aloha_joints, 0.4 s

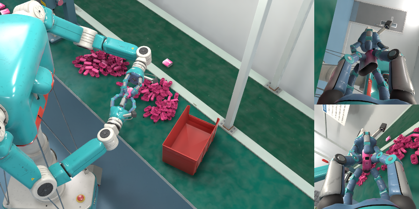R joints 19 6 -34 91 94 -36 115, 425 94 158, 26 97 3, -15 7 -99, 30, tips 0 -22 121, 22 0 122, 0 22 122, -22 0 122. L joints 32 31 -25 75 -57 84 -32, 431 120 158, -27 -96 -11, 78 -29 56, 34, tips 0 24 122, 11 0 123, 0 -23 123, -14 0 123. Torso joints 450. Camera 539 -938 1376, 1 64 -77, 100 2 3
[0.551, 0.538, -0.442, 1.303, -0.993, 1.471, -0.557, 0.27, 0.000, 0.024, 0.122, 0.011, 0.000, 0.123, 0.000, -0.023, 0.123, -0.014, 0.000, 0.123, 0.328, 0.110, -0.598, 1.584, 1.636, -0.621, 2.003, 0.24, 0.000, -0.022, 0.121, 0.022, 0.000, 0.122, 0.000, 0.022, 0.122, -0.022, 0.000, 0.122, 0.450]

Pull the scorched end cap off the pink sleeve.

[0.551, 0.538, -0.443, 1.303, -0.993, 1.470, -0.557, 0.15, 0.000, 0.004, 0.112, -0.017, 0.000, 0.101, 0.000, 0.007, 0.105, 0.016, 0.000, 0.101, 0.299, 0.071, -0.571, 1.556, 1.695, -0.628, 1.921, 0.30, 0.000, -0.026, 0.123, 0.026, 0.000, 0.123, 0.000, 0.026, 0.123, -0.026, 0.000, 0.123, 0.450]
